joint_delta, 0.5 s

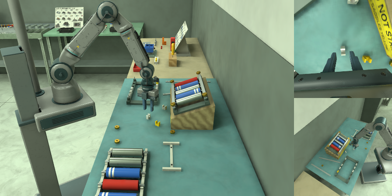R joints 21 38 -9 118 13 24 -70, 447 -208 916, 0 0 -100, 50 -86 0, 34. Torso joints 614. Base. Camera -189 -1313 1637, 44 77 -46, 86 -51 -3

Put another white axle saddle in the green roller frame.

R519544517500508455491500 B500500500
